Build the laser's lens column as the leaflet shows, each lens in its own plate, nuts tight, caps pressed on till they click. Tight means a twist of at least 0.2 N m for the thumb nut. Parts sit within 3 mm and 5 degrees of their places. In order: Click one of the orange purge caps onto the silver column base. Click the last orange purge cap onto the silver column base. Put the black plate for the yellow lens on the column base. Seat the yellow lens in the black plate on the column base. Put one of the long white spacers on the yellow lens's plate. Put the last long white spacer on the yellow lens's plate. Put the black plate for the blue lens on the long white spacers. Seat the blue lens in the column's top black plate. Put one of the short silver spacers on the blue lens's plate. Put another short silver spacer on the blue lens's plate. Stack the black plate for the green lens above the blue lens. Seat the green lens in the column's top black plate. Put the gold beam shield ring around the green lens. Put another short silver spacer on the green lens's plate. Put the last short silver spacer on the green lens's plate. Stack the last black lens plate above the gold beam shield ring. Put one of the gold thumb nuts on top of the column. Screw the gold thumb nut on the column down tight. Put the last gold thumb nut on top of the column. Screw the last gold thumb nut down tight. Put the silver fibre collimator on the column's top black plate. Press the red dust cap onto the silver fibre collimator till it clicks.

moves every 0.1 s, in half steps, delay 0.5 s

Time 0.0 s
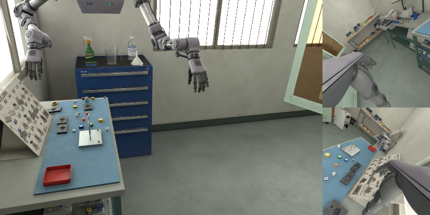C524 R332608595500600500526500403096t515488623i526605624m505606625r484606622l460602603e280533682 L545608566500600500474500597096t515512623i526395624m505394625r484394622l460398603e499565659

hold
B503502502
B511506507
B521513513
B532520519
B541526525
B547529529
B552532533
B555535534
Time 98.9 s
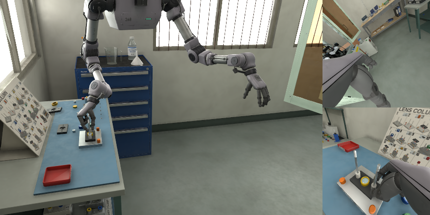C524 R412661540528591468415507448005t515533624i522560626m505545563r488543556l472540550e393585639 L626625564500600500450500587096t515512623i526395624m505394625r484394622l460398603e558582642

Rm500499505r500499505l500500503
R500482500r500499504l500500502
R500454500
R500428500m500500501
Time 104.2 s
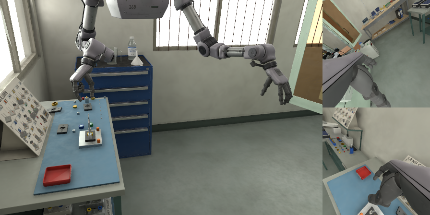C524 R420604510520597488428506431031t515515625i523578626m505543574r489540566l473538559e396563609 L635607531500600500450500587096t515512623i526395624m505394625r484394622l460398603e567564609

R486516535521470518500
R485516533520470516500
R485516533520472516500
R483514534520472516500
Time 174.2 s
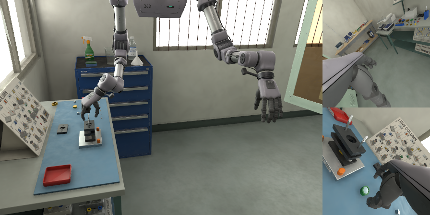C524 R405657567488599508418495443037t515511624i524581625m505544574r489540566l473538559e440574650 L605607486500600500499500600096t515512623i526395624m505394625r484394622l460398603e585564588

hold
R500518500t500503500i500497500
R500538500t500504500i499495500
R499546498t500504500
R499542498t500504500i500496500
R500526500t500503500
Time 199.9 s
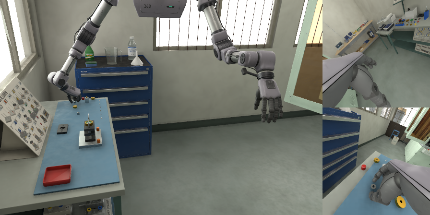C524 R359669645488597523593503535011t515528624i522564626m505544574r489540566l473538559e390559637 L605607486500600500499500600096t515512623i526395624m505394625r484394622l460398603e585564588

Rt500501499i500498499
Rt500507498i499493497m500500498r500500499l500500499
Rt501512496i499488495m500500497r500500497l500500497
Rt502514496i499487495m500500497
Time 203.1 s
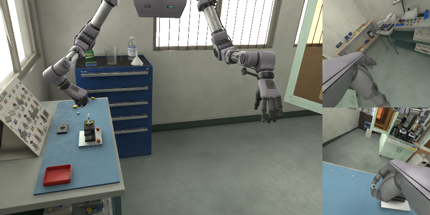C524 R401636555499597526600502497002t514534624i521556625m505545563r488542556l472540551e398565613 L605607486500600500499500600096t515512623i526395624m505394625r484394622l460398603e585564588

R537502423499508503500
R529526441499508503500
R515530472
R504520491
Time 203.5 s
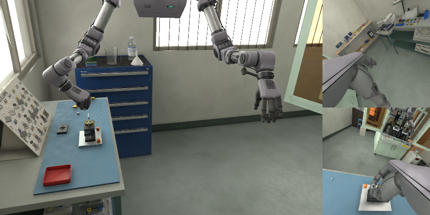C524 R410631537500597526599502490002t515534624i521556625m505545563r488543556l472541551e408566596 L605607486500600500499500600096t515512623i526395624m505394625r484394622l460398603e585564588

hold
R500504500
hold
R500500500
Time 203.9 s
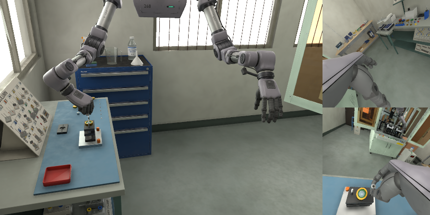C524 R417633522501596526599503484002t515534624i521556625m505545563r488543556l472541551e416563582 L606607486500600500499500600096t515512623i526395624m505394625r484394622l460398603e585564588

hold
hold
R500502500
R500504500
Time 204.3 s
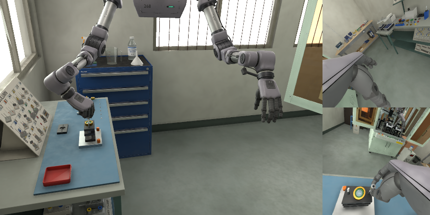C524 R417634521501597526599503484002t515534624i521556625m505545563r488543556l472541551e416563581 L605607486500600500499500600096t515512623i526395624m505394625r484394622l460398603e585564588

R500506500
R500508500
R500510500
R500510500
R500508500
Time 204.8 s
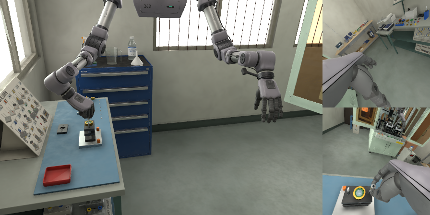C524 R417635522501597526599503484002t515534624i521556625m505545563r488543556l472541551e416563581 L605607486500600500499500600096t515512623i526395624m505394625r484394622l460398603e585564588

hold
hold
hold
R498520501
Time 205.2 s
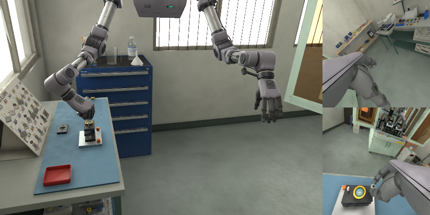C524 R417637522501597526599503484002t515534624i521556625m505545563r488543556l472541551e417563580 L605607486500600500499500600096t515512623i526395624m505394625r484394622l460398603e585564588

R499538498
R501544497
R500538500
R500524500
hold
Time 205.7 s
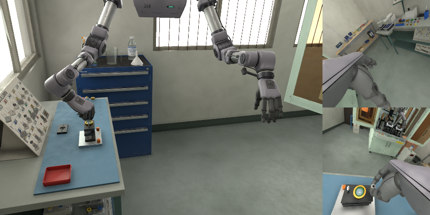C524 R417638522501597526599503484002t515534624i521556625m505545563r488543556l472541551e417562579 L605607486500600500499500600096t515512623i526395624m505394625r484394622l460398603e585564588

hold
hold
Rt501510497i499490496
R500500500t501503499i500497499
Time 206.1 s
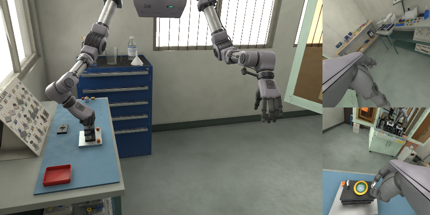C524 R417646522501597526599503484002t516534624i521557625m505545563r488543556l472541551e420557570 L605607486500600500499500600096t515512623i526395624m505394625r484394622l460398603e585564588

Rt500499500i500501500
hold
Rt501499500i500501500
hold
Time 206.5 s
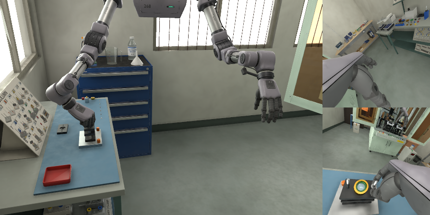C524 R417647521501597526599503484002t515534624i521557625m505545563r488543556l472541551e420556570 L605607486500600500499500600096t515512623i526395624m505394625r484394622l460398603e585564588

Rt500497500i500503500
Rt500493500i501508500m500499503r500499503l500499502
Rt500492500i501509500m500499506r500499505l501498505
Rt500495500r500499505l501497505
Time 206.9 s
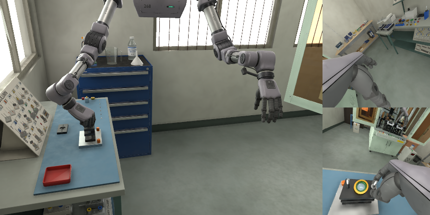C524 R417647521501597526599503484005t515532624i521558626m505545563r488543556l472541551e420557570 L605607486500600500499500600096t515512623i526395624m505394625r484394622l460398603e585564588

Rm500500506r500499505l501498506
Rm500500506r500499505
R500496500r500499504l500500503
R500472500m500500503
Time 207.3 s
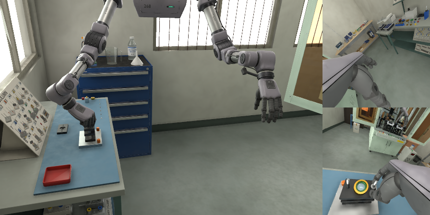C524 R417647522501597526599503484014t516526624i522565626m505544565r488542559l472539553e420557570 L605607486500600500499500600096t515512623i526395624m505394625r484394622l460398603e585564588

R500446500r500499501
R496434509502498499500
R485440528504490500500
R472456553506480501500
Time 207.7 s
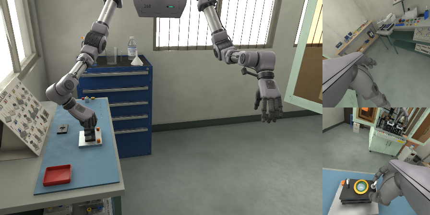C524 R417646521501597526599503484017t515524624i522568626m505544572r489541564l473537558e420557571 L605607486500600500499500600096t515512623i526395624m505394625r484394622l460398603e585564588

R462482576507478500500
R456508589507478500500
R452520594507478500500
R453522591507480500500
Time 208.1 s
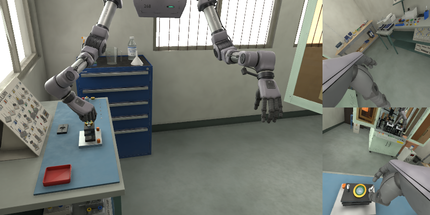C524 R416636522500597526599503486017t515524624i522568626m505544574r489540566l473538559e416564582 L605607486500600500499500600096t515512623i526395624m505394625r484394622l460398603e585564588

R451524592506480501500
R452528589506480501500
R454530588506478501500
R455532587507478503500
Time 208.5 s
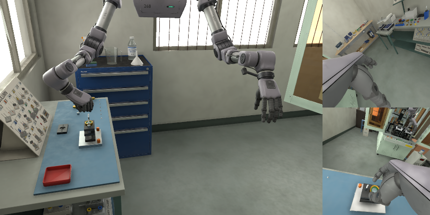C524 R408633539495595529600505502017t515524624i522568626m505544574r489540566l473538559e409567595 L605607486500600500499500600096t515512623i526395624m505394625r484394622l460398603e585564588

R455536590507478503500
R455540587505478504500
R458542583505478504500
R458544583505478504500
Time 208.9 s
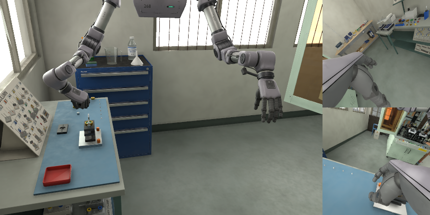C524 R396639560489594532598505519017t515524624i522568626m505544574r489540566l473538559e403567607 L605607486500600500499500600096t515512623i526395624m505394625r484394622l460398603e585564588

R458544583505478504500
R458544583505478504500
R464538574504482502500
R471530559502486503500
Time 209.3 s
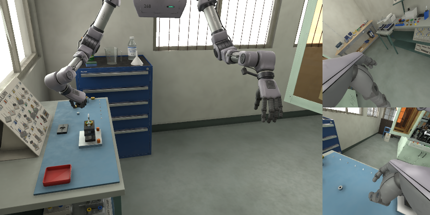C524 R386648579481592533594507535017t515524624i522568626m505544574r489540566l473538559e401568617 L605607486500600500499500600096t515512623i526395624m505394625r484394622l460398603e585564588

R482516532501490502500
hold
R501500497
hold
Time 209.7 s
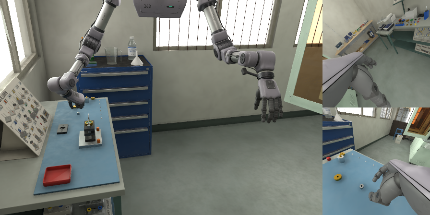C524 R378656594475591533588507547017t515524624i522568626m505544574r489540566l473538559e402568622 L605607486500600500499500600096t515512623i526395624m505394625r484394622l460398603e585564588

hold
R502504499
R510522505
R518540510
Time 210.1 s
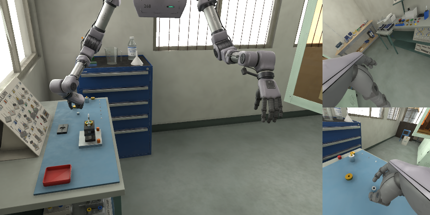C524 R375659600473591532585507552017t515524624i522568626m505544574r489540566l473538559e402568624 L605607486500600500499500600096t515512623i526395624m505394625r484394622l460398603e585564588

R517548508
R508542505
R503526501
hold
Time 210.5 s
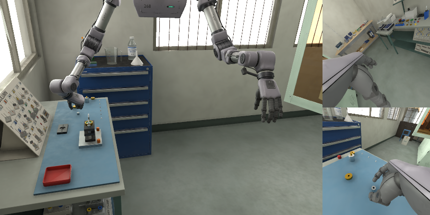C524 R376662600473591532585507552017t515524624i522568626m505544574r489540566l473538559e403569623 L605607486500600500499500600096t515512623i526395624m505394625r484394622l460398603e585564588

hold
hold
Rt500503500i500497500
Rt500504500i500495500
